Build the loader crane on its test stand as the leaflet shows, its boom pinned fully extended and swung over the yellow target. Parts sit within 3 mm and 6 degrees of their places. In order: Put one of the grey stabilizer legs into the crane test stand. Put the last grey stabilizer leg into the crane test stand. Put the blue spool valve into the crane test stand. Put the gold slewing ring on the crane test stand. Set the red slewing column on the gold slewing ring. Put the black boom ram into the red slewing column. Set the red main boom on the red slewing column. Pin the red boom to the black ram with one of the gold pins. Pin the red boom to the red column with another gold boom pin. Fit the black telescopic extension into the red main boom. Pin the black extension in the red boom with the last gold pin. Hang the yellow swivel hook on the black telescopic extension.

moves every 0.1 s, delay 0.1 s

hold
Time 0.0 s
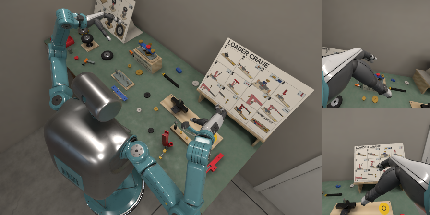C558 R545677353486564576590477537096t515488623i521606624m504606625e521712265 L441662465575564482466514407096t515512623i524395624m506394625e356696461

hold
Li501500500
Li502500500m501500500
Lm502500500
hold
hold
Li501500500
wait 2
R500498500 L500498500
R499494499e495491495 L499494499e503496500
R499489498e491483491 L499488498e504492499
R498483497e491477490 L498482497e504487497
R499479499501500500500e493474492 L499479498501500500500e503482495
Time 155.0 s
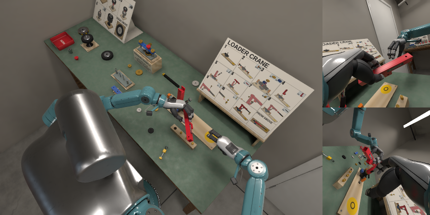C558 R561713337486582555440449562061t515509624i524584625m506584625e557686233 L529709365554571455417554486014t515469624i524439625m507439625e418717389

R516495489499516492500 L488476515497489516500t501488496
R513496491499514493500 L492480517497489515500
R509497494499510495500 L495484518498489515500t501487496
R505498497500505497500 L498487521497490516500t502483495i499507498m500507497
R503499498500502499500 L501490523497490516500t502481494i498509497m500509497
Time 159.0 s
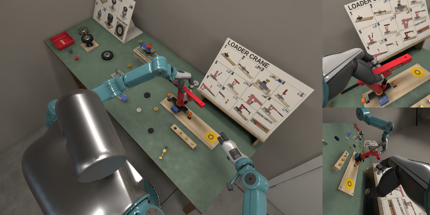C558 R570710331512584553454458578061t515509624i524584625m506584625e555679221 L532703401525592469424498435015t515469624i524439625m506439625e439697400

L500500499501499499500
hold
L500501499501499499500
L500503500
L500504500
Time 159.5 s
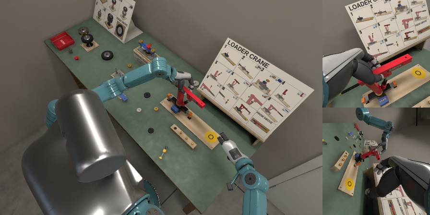C558 R570710331512584553454458578061t515509624i524584625m506584625e555679221 L532704400526592470425500434015t515469624i524439625m507439625e438697400

L500503500
L500502500
hold
hold
hold
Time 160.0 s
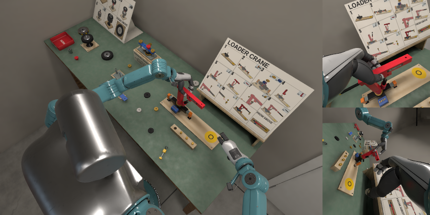C558 R570710331512584553454458578061t515509624i524584625m506584625e555679221 L532705400526592470425500434015t515469624i524439625m507439625e438698399

L500502500499500500500
L500505500499500501500
L501506500499500501500
L501506500499500501500
L501505499
L500504499
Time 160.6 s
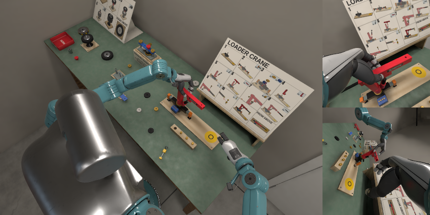C558 R570710331512584553454458578061t515509624i524584625m506584625e555679221 L533708400525592469425498434015t515469624i524439625m507439625e438699399

hold
L500501500
hold
hold
R488506509496502501500t501504500i500497500m500497500
R476513519492504503500t501510500i500491500m500492500
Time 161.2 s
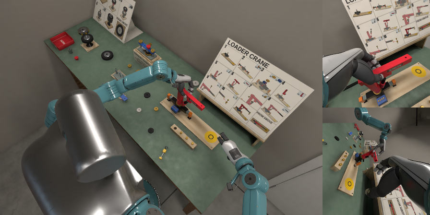C558 R570710331512584553454458578061t515509624i524584625m506584625e555679221 L533709400525592469425498434015t515469624i524439625m507439625e438699399

R466518527488505504500t500513500i500488500m500488500
R462521530486505505500t500512500i500488500m500488500
R460522532486506505500t500510500i500495500m500493500
R461523532486506505500t500502500i500495500m500495500
R461523532486506505500t500502500m500497500e503513549
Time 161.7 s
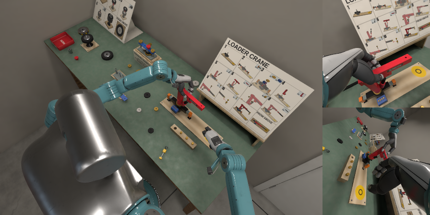C558 R553720344509594533463472589033t515523624i524571625m506570625e559682236 L533709400525592469425498434015t515469624i524439625m507439625e438699399

R461523531486507505500t500502500i500498500e499513552
R460522531486507505500t501516496i499493498m500492497e495513554 Lt502486496m499507497
R462522530487506505500t500501500i500499500m500499500
R469518525489505504500t501511497i499494499m500495498
R478513518492503503500t499493502i501503501m500504502 Lt502485495i499506498
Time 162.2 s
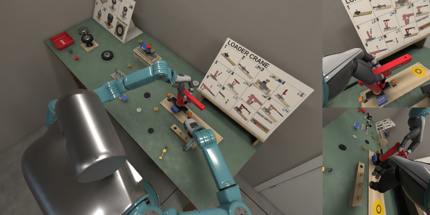C558 R533732359503600508475493597016t516533622i523565624m506564624e558689263 L533709400525592469425498434015t515469624i524439625m506439625e438699399

R488507510496502501500m500503501
R495503504 Li499507498
R499501500500500500500 Lt502484495m500508497
Lt502483495i499508498
R500500500
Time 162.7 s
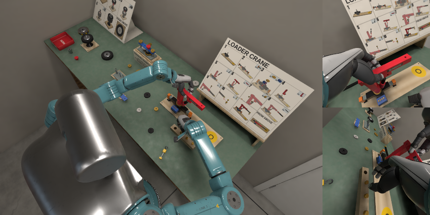C558 R526736364501600500478500598026t515526624i524567625m506567625e555691272 L533709400525592469425498434015t516469624i524439625m506439625e438699399

hold
Lt501485496m499508497
R500505500 Lt501487496i499506498m499507497
R500514500500500501500 Lt501489497m499506498
R500521500 Lt501490497i499504499m499505498
R500521500
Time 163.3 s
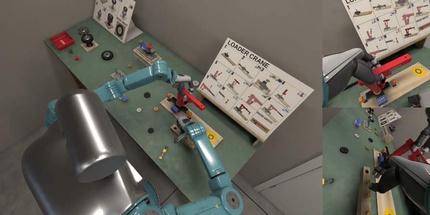C558 R526739364500600500478500598026t515526624i524567625m506567625e555692272 L533709400525592469425498434015t516469624i524439626m506439625e438699399

R499518500 Lt500491497
R500513500 Lm500505498
R500509500 Lt500489497i499505498
Lt501486496i499506498m500506497
Lt501484495i499507498m500508497
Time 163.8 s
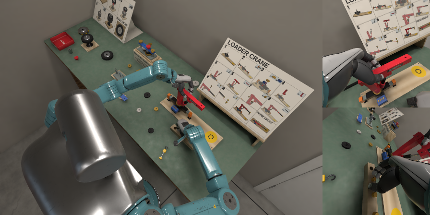C558 R526747364500600500478500598026t515526624i524567625m506567625e553696271 L533709400525592469425498434015t515469624i524439625m506439625e438699399

Lt502482495i499508498
Rt501506500i500495500m500495500 Lt502481494i499509497m500509496
Lt501482494
Rt500506500i500495500m500495500 Lt501485495i499508497m499508497
Rt500505500i500495500m500495500 Lt501486496i499506498m499507498
Rt500504500i500495500m500495500 Lt501487496
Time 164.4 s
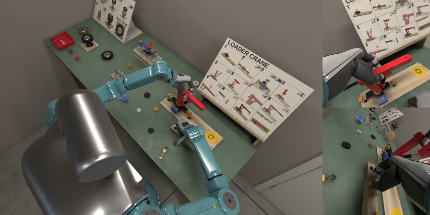C558 R526747364500600500478500598015t515532624i524562625m506562625e553696271 L533709400525592469425498434015t515469624i524439625m507439625e438699399

Rt500504500i500495500m500495500
Rt500505500i500495500m500495500 Lt501488496i499505498m500506497
Rt500503500i500495500m500499500 Lt501488497
Rt500499500i499494500 Lt501489497i499505499
Rt500504498i499498499m500497498 Lt501485495i499507498m499507497
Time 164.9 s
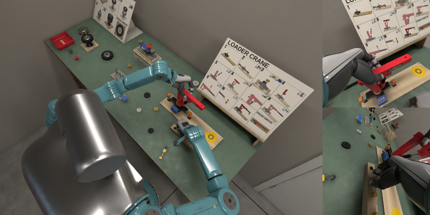C558 R526747364500600500478500598006t515536625i525556626m506558626e553696271 L533709400525592469425498434015t516469624i524439625m507439625e438699399

Rt500508497m500495498 Lt501482494i498508498m499508497
Rt501507498m500496499 Lt501483495
Lt501484495
Rt500505499
hold
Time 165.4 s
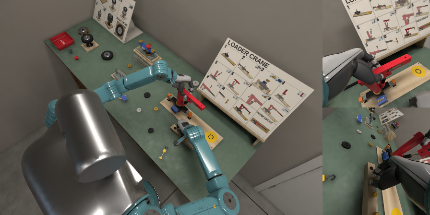C558 R526747364500600500478500598005t516537624i524556625m506557626e553696271 L533709400525592469425498434015t515469624i524439626m506439625e438699399

Lt501486496i499507498
Lm500507498
R500499500i499498499m500496498
R500492500
R500484500t500506498 Lt501487496i500506498
R500478500 Lt500488496m499506497
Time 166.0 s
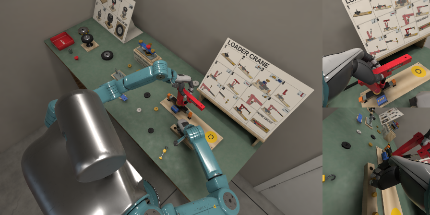C558 R526747364500600500478500598005t515536625i524556625m506557626e553695271 L533709400525592469425498434015t515469624i524439626m507439626e438699399

R500477500 Lt500489497i499505498
R501475500501497496500 Lt500490497m499505498
R503475499502493492500 Lt501487497m500506498
R505478499503490489500 Lt501484495i499507498m500507497
R505484499503489487500 Lt502482494i499508497m500508496
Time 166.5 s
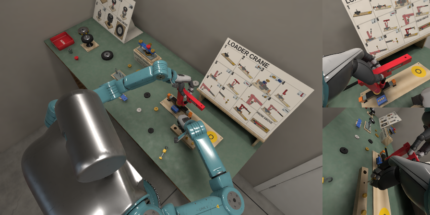C558 R527734364505600502474500596005t516537624i524556625m507557626e556690272 L533709400525592469425498434015t515469624i524439625m506439625e438699399

R505488498503489486500e505486500 Li499508498m499508497
R505491497503489485500 Lt501484495
R504493497503489485500
R503495496503488485500
R503496496503489485500 Lt501486496i499507498
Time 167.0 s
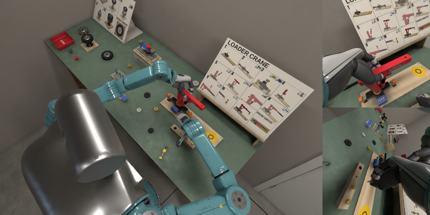C558 R531727363529595511455503589005t516537624i524556625m507557626e558684271 L533709400525592469425498434015t515469624i524439626m506439625e438699399

R503498496504489485500 Lt501487496m500507497
R501500496504489485500 Li499506498
R501501496503489485500 Lt501488496m500506497
R500502496503490485500 Lt500488497m500506498
R500503497504490485500
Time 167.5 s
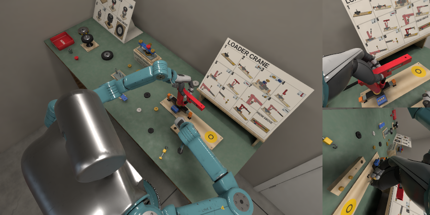C558 R533726361550583525440513579005t516537624i524556625m507557626e559682269 L533709400525592469425498434015t515469624i524439625m506439625e438699399

R499504497504490485500 Lt501485496i499506498m499507498
R498504498503490484500
R497503500503491484500 Lt501487496i499505498m499506497
R496503502504491484500 Lt501489497m500505498
R496503504504492484500 Lt501490497i499505499
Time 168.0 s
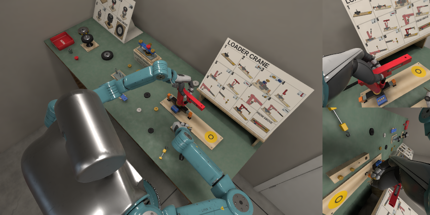C558 R533727361565564540432526569005t516537624i524556625m507557626e559684268 L533709400525592469425498434015t515469624i524439625m506439626e438699399

R496502506503492483500 Lt501489497
R495500508503492483500 Lt501487496i499506498m500506497
R494498510503492483500 Lt501488496i499506498
R493496513502493483500e495499519 Lt500489497i499505499m500505498
R492494516502494482500e494497523 Lm499506498
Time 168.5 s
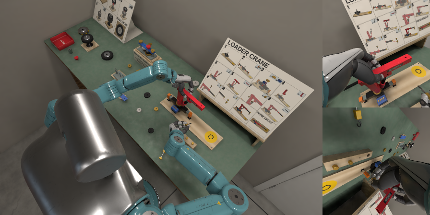C558 R531727365574540554433543561005t516537624i524556625m507557626e557686272 L533709400525592469425498434015t515469624i524439625m507439625e438699399

R492491519502494482500 Lt501485496i499507498m499507498
R492488521502494482500 Lt501486496
R492484524501495482500 Lt501487496i499506498m500506498
R491483526501495483500 Lt501489497i499505498m500505498
R492484524500496486500 Lt500491497i499504498
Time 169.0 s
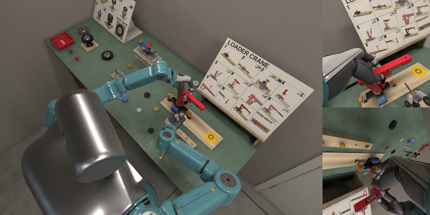C558 R527720375577513563444561556005t516537624i524556625m507557626e553684285 L533709400525592469425498434015t515469624i524439626m506439626e438699399

R494488518500497490500 Li500504499m500504499
R497492510500499494500 Lm500504498
Lt501486496i499506498m499506497
Rt499506499i500498500m499495498 Lt501484496i499507498m499508497
R500500500 Lt501484495
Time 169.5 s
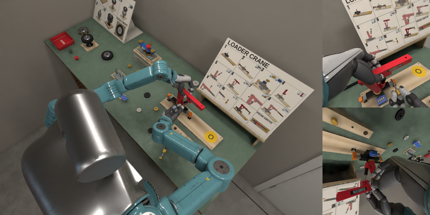C558 R524714383575501566452570554005t516537624i524556625m507557626e549681293 L533709400525592469425498434015t515469624i524439626m507439625e438699399

Lt501482494i499508497m500509497
Lt501484495m500508497
Rt499506498 Lt501486496i498507498m500507497
R502501501501499500500 Lt501488496i499506498
R505502504502497499500 Lm499506498
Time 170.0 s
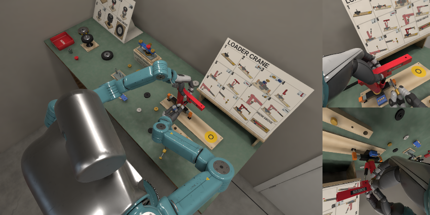C558 R524714383575501566452569554005t515537625i524556626m506557626e549681293 L533709400525592469425498434014t515469624i525439625m506439626e438699399

R506502504 Lt501488497
R504501503501498499500 Lt501487496
Lt501485495i498507498m500507497
hold
hold
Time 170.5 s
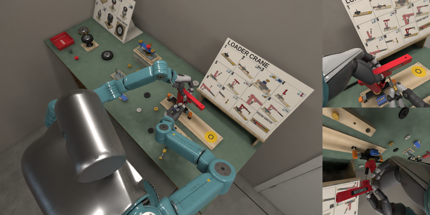C558 R526715385573498568451569554005t515537625i524556626m506557626e550681292 L533709400525592469425498434015t515469624i524439625m506439626e438699399

R502500503499501501500 Lt501484495m500508497
R504500505499502502500 Li499508498
R504500505
R504500504
R503500503
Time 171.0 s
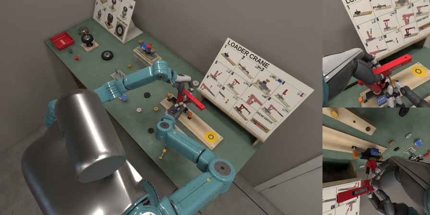C558 R527715386574500567451569554005t515537625i524556626m506557626e550680292 L533709400525592469425498434015t515469624i524439626m507439625e438699399

Lt501486496i499506498m499507497
Lt501487496
Lm499506497
Lt501488497
Lt501487496
Lt501486496m500507498
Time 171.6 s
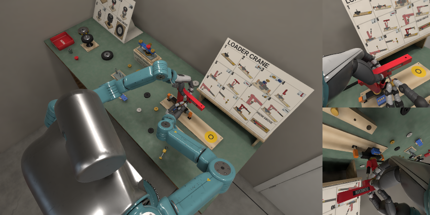C558 R528715387574500567451569554005t515537625i524556626m506557626e550680292 L533709400525592469425498434015t515469624i524439625m506439625e438699399

R501500501t500510496i499496498m500494497 Lt501485496
R504500503t501514495i499494498m500492496 Lt501484495i499507498m500507497
R506500505 Lt501485496
R506500506i499494498 Lt501487496i499506498
R506500506m500491496 Lt501488497m499506498
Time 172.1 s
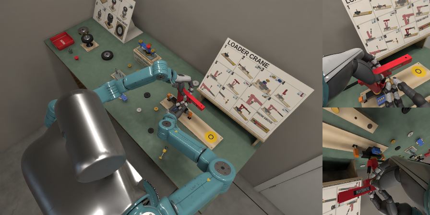C558 R529715388574500567451569554003t515538624i524555625m506557626e550680292 L533709400525592469425498434015t515469624i524439625m507439625e438699399

R506500505 Li499505498
R505500505t500509497i499497499m500493497 Lt501489497
R504500504 Lm500505498
R503500503 Li499505499
Rt500510497 Lt501488497m500506498
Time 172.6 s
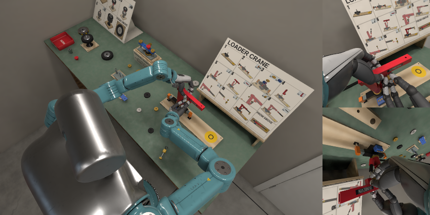C558 R532715391574500567451569554004t515537624i524555625m507557626e550680293 L533709400525592469425498434015t515469624i524439625m506439625e438699399

hold
hold
Rt500505499i499499500m500497499 Lt501490497m500505498
Rt500501500i500500501m500499500 Lt501492497i499505498
Rt500499500i500501500m500501500 Lt500493498i499504499m500504498
Rt500499500i500501500m500502500
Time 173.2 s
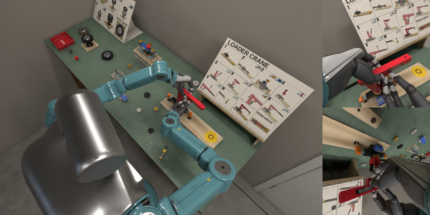C558 R532715391574500567451569554005t515536625i524555626m507557626e550680293 L533709400525592469425498434015t515469624i524438626m507438626e438699399

Rt500498500i500502499m500503500 Lt501489497i499505498m499506498
Rt500497500i500503500m500503500 Lt501484495i499508497m499508497
Rt500491499i501511499m500509499
Rt500490499i500509499m500510499 Lt501483495m500508497
Rt500490499i499507500m500506500 Lt501482494i498509497m500509496
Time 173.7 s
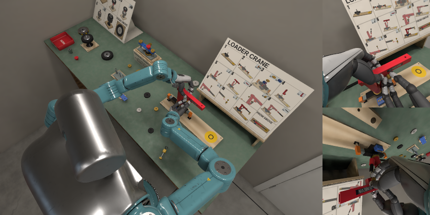C558 R532715391574500567451569554013t515533624i524560625m507561625e550680293 L533709400525592469425498434015t515469624i524439625m506439625e438699399

Rt500493500
Rm500499500
Rt500501501m500499500
Rt500503501i500499500
Rt500504500
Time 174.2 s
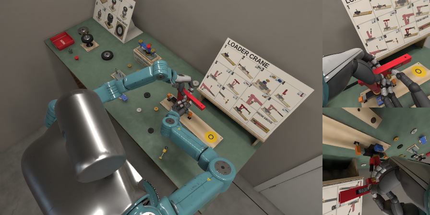C558 R532715391574500567451569554029t515523624i524567625m507567625e550680293 L533709400525592469425498434014t515469624i524439625m507439625e438699399

Rt500504500 Lt501483495i499508498m499508497
R499500500
R497500497t500503500
R493500494499499500500t500501500e501497500 Lt501485495
R492500492e501497500 Lt501487496i499507498m500507497
R493499493 Lt501488496i499506498m500506497
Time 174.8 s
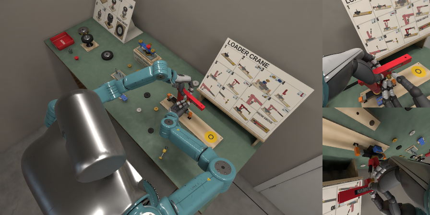C558 R531715390574501568451569553024t515528624i524566625m507567625e550679293 L533709400525592469425498434015t515469624i524439626m506439625e438699399

R496500496 Lt501489497i499505498m500505498
Lt501490497
Lt501488497m499506498
Rt500503500i500497500m500497500 Lt501486495i499507498m499507497
Rt500505500i500495500m500495500 Lt501484495m499508497
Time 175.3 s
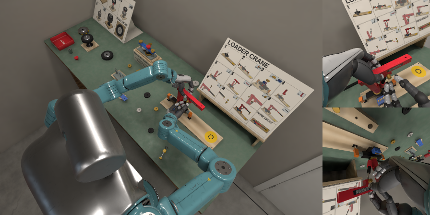C558 R529715388574501568451569553023t515528624i524566625m507567625e550679293 L533709400525592469425498434015t515469624i524439625m506439625e438699399

Ri500495500m500495500
Rt500505500i500495500m500495500 Lt501483495i498509498m500509497
Rt500504500i500495500m500495500 Li498509497
Rt500504500i500495500m500495500
Rt500504500i500494500m500495500 Lt501485496i499507498m499507497
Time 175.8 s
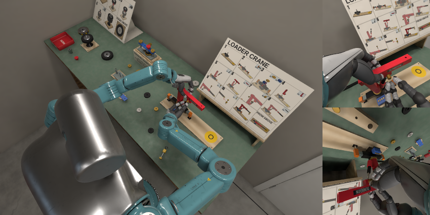C558 R529715388574501568451569553009t515535624i524558626m507559625e550679293 L533709400525592469425498434014t515469624i524439625m506439626e438699399

Rt500505500i500494500m500495500 Lt501487496i499505498m499506497
Rt500505500i500494500m500495500 Lt501488497i499505499m500505498
Rt500505500m500495500 Lt501490497i499504499
Rt500504499i499496499m500497499 Lm500505498
R501500502t501516494i498491496m499492496 Lt501491497
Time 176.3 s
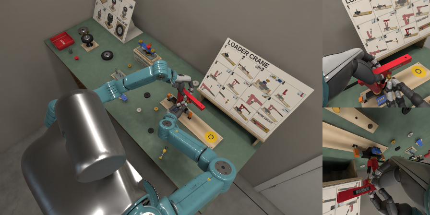C558 R529715388574501568451569553000t516541625i524551626m507552626e550679293 L533709400525592469425498434015t515469624i524439626m507439626e438699399

R503500503t502525488i496488494m498488493 Lt500491498m500504499
R504500504t505536480i495482491m498483490 Lm500505498
R504500503i495483491 Lt501488497i499506498m500506498
R502500502t506530482i496482491
Lt501490497i499505498m499505498
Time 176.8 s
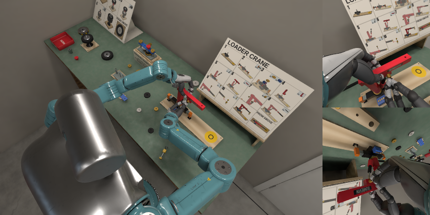C558 R530715389574501568451569553000t515549622i523550625m505546623e550679293 L533709400525592469425498434015t515469624i524439626m507439626e438699399

Rt504527484i495483492m499488493 Lt500491498i499504499
Rm499489493 Lt500492498m499504498
Rt503524487i495485493m499490494 Lt500491497m500505498
Rt502519490i496487494m499493495
Rt501513494i496491496m499495497
